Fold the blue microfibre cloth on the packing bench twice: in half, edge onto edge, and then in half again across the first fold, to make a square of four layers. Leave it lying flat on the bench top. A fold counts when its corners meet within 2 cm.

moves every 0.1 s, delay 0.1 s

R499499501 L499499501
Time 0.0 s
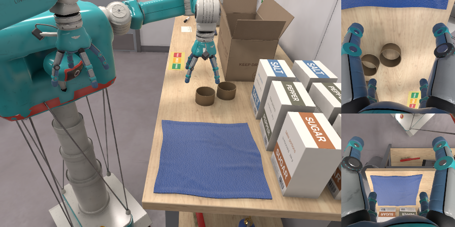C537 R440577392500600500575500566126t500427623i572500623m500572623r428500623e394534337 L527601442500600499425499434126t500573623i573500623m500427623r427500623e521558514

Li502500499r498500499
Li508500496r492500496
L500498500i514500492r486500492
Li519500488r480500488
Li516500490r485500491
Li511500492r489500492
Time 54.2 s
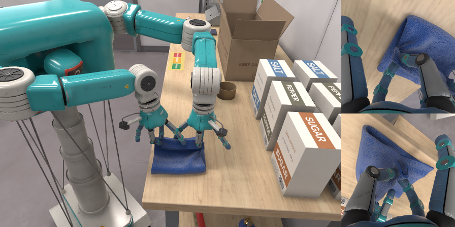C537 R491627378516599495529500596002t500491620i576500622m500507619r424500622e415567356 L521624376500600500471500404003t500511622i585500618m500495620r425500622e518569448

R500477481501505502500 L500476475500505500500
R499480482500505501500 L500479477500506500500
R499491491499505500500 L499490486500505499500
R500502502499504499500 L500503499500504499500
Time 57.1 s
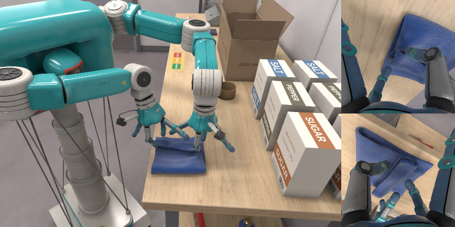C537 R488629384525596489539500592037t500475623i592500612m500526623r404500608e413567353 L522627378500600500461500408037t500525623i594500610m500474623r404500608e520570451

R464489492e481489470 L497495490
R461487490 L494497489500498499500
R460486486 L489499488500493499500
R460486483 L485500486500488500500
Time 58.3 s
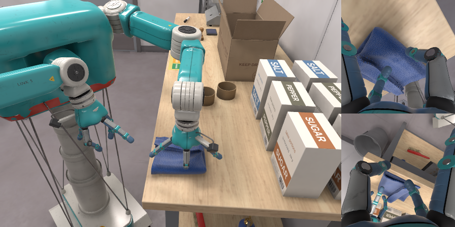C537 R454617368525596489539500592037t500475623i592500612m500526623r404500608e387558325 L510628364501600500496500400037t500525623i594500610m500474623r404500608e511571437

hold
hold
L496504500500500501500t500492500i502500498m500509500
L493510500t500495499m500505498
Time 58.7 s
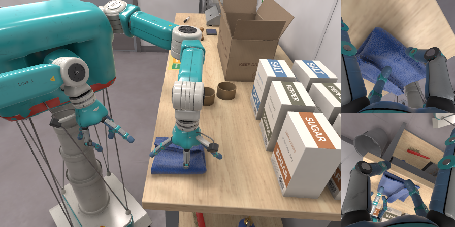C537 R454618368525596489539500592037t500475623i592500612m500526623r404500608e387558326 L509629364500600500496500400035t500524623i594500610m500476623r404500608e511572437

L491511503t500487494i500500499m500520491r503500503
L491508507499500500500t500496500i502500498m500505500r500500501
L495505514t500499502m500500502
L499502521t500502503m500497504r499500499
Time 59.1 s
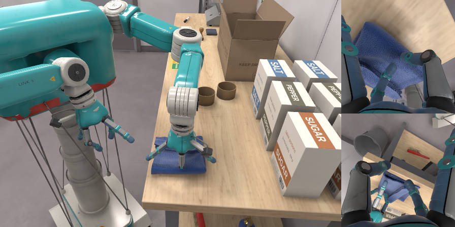C537 R454618368525596489539500592037t500475623i592500612m500526623r404500608e387558326 L506633367500600500496500400017t500516622i593500612m500486622r405500609e513574440

L500500524t500499501m500500501
L500498525t500488494i502500498m500518491r501500500
L501497526t500497500i503500497m500502500r499500499
L501495526t500493497i502500498m500511495r499500499e511503522
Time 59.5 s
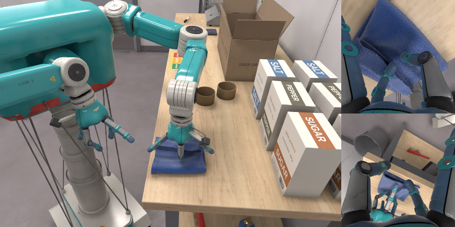C537 R454618368525596489539500592037t500475623i592500612m500526623r404500608e387558326 L507633377500600499496499400002t500509620i592500612m500494619r407500611e519574450

L500495527t500505503i504500497m500493504r497500497e511501525
L501495529t500503502m500494503r497500497
L501495529
L500495529501500501500
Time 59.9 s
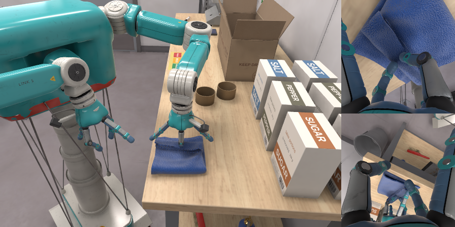C537 R454618368525596489539500592037t500475623i592500612m500526623r404500608e387558326 L507631389500600499496499400012t500513623i595500609m500488622r407500611e523574461

L500492530
L501489533
L501484534
L501478535
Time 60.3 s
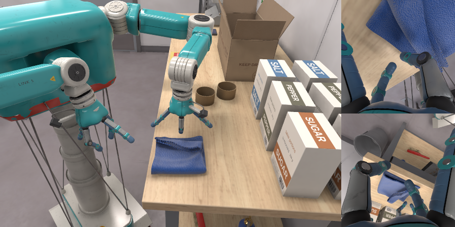C537 R454618368525596489539500592037t500475623i592500612m500526623r404500608e387558326 L508627403500600500496500400013t500513623i596500609m500487623r407500611e526570474

L501472537
L501468539
L501463539
L501463535
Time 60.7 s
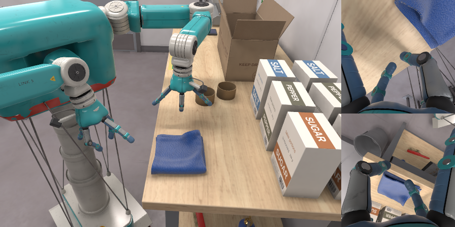C537 R454618368525596489539500592037t500475623i592500612m500526623r404500608e387558326 L508614419500600500496500400014t500513623i596500609m500487623r407500611e527561490

L500477521
L500491507
hold
hold
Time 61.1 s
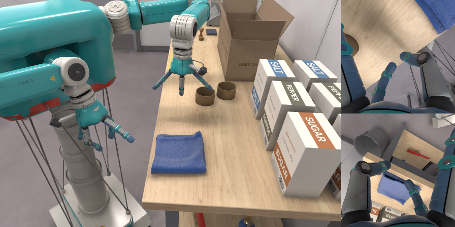C537 R454618368525596489539500592037t500475623i592500612m500526623r404500608e387558326 L509608425500600500496500400014t500513623i596500609m500487623r407500611e526557496

R495498501 L489508488493501498500t500504500m500496500
R490498502 L478517475485501497500t500513500m500487500
R489499501 L474522470483502497500t500515500m500485500
R489499501 L475523470484502496500t500511500
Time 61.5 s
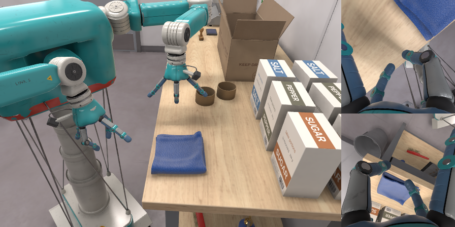C537 R451617369526596489539500592037t500475623i592500612m500526623r404500608e386558325 L502615415503599483494484402033t500524623i596500609m500478623r407500611e527562492

R489499501 L476524472488502497500
R489499501 L478523475491501498500
R489499501 L482520480m500499500
R489499501 L486518484
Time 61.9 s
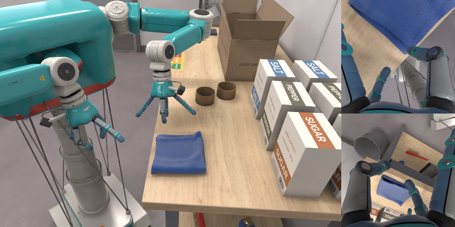C537 R446618369526596489539500592037t500475623i592500612m500526623r404500608e383558323 L493625404506595470492471405044t500529623i596500609m500471623r407500611e527573482

R489498502 L489517487
R490498501e495496498 L491516490
R493499501 L495510494e498506491
hold
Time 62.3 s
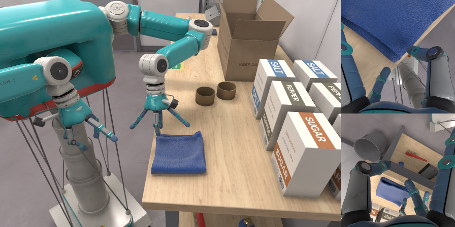C537 R443618369525596489539500592037t500475623i592500612m500526623r404500608e381557322 L489632399506595471492471405044t500529623i596500609m500471623r407500611e526578476

hold
hold
hold
L501505501500501500500
L502511501
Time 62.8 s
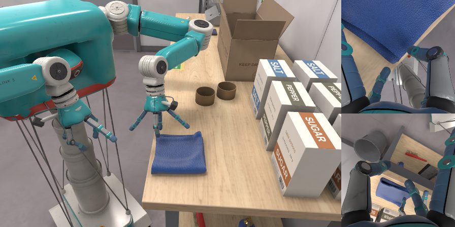C537 R442618369525596489539500592037t500475623i592500612m500526623r404500608e381557322 L490633399506595470492471405044t500529623i596500609m500471623r407500611e526578476

L501510501500501500500
L500506501
L499503500
hold
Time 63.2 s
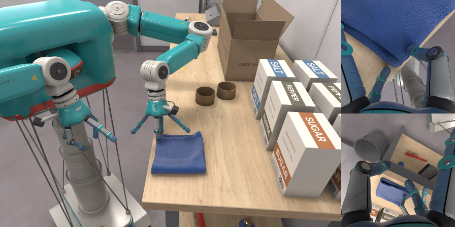C537 R443618369525596489539500592037t500475623i592500612m500526623r404500608e381557322 L490637399506595470491471405044t500529623i596500609m500471623r407500611e525580476

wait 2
L500498501t500495500m500505500
L500498501500499500500
Lt500495500m500505500
Lt500495500m500505500
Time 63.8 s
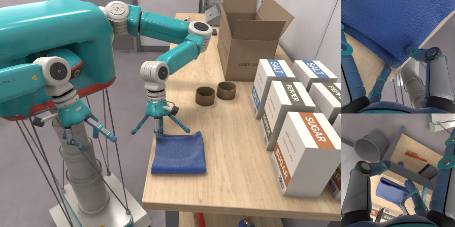C537 R443618369525596489539500592037t500475623i592500612m500526623r404500608e381557322 L490637399506595470491471405036t500525623i596500609m500475623r407500611e525580476

Lt500496499m500505499
Lt500486494i498500502m500519491r499500499
L500499500t500477487i495500504m500531480r501500501
Lm500528482r504500503
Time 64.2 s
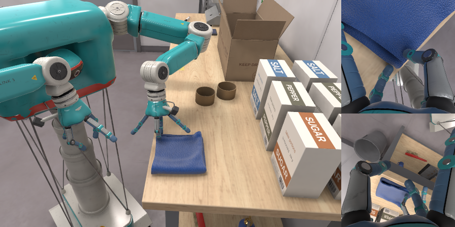C537 R443618369525596489539500592037t500475623i592500612m500526623r404500608e381557322 L490637399506595470492471405014t500514620i595500609m500487619r408500612e525580476

Lt500492496i495500504m500512494r505500504
Lt500497500i495500504m500504500r505500504
Lt500499501i495500504m500500502r505500503
Lt500499501i494500504m500499502r503500502
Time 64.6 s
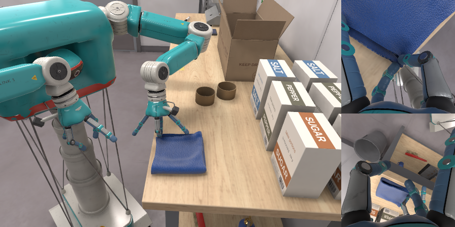C537 R443618369525596489539500592037t500475623i592500612m500526623r404500608e381557322 L490637399506595470492471405003t500510619i589500614m500494617r413500616e525580476

L499498500t500499501m500499502
L499495500t500505501i501500499m500493503r496500497
L499493500t500514502i509500494m500484504r492500494
L500493501t500518503i510500492m500480504r490500492
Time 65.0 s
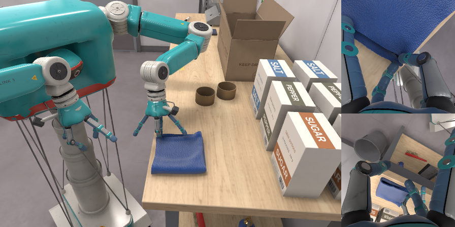C537 R443618369525596489539500592037t500475623i592500612m500526623r404500608e381557322 L490636399506595471492471405009t500512621i586500617m500490620r414500616e525580476

L500494502t500514502i509500493
L500494504r495500496
L499492506
L500488507
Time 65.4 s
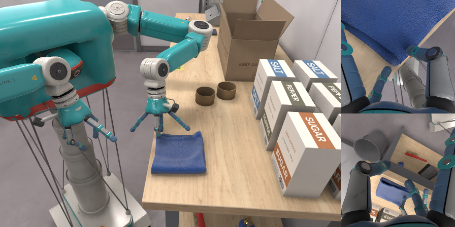C537 R443618369525596489539500592037t500475623i592500612m500526623r404500608e381557322 L490634400506595470491471405043t500528623i596500609m500472623r404500609e526578477

L500486507
L500487507
L500489505
L500493503
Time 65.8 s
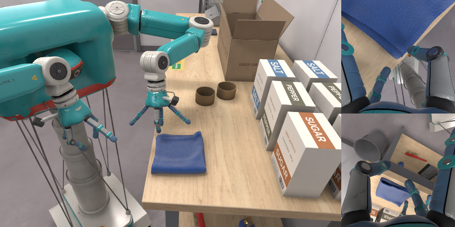C537 R443618369525596489539500592037t500475623i592500612m500526623r404500608e381557322 L490629403506595470492471405044t500529623i597500608m500472623r404500609e526575480

L499497501
hold
hold
L497503500497500499500
L494506500494501499500
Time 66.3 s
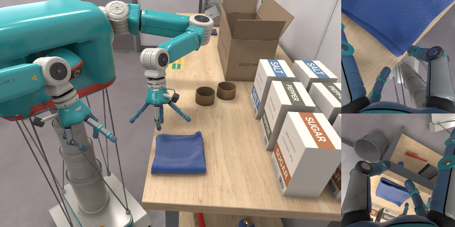C537 R443618369525596489539500592037t500475623i592500612m500526623r404500608e381557322 L490628403507595470491470405044t500529623i597500608m500472623r404500609e526575480

L493508500492501499500
L494508499492501499500
L494508499493501498500
L494507499494501499500
